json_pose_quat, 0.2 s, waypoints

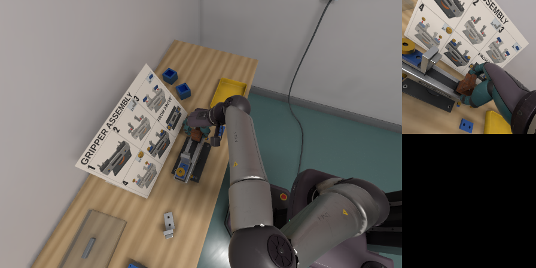R 535 -119 125, 2 0 -100, 100 -2 2, 44, tips 16 18 124, 24 76 126, 6 76 125, -10 40 66, -21 39 60. Camera 418 182 764, 14 -43 -89, -95 -32 0
{"arm": {"position": [0.535, -0.119, 0.125], "rotation": [0.007, 0.713, 0.701, 0.009], "gripper": 0.044, "thumb": [0.016, 0.018, 0.124], "index": [0.024, 0.076, 0.126], "middle": [0.006, 0.076, 0.125], "ring": [-0.010, 0.040, 0.066], "little": [-0.021, 0.039, 0.060]}}

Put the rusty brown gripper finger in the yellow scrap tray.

{"arm": {"position": [0.536, -0.119, 0.113], "rotation": [0.008, 0.713, 0.701, 0.009], "thumb": [0.015, 0.018, 0.124], "index": [0.024, 0.077, 0.126], "ring": [-0.010, 0.040, 0.065]}}
